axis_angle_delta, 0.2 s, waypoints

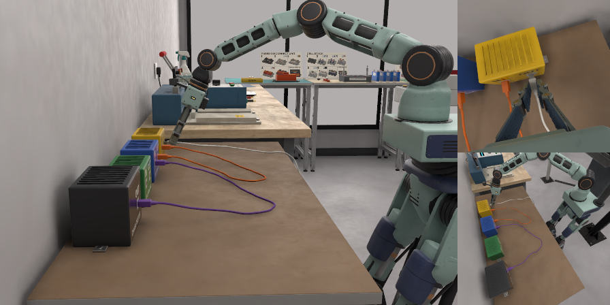R 727 -304 927, 42 0 -91, 1 -100 0, 16. Base. Camera 607 1280 1244, -4 -97 -23, -100 4 0

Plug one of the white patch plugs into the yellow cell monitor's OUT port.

position: 0.7 -0.1 0.0; rotation: -0.44 -0.88 -0.15 0.1; gripper: 0.0
base: 0.0 0.0 0.0
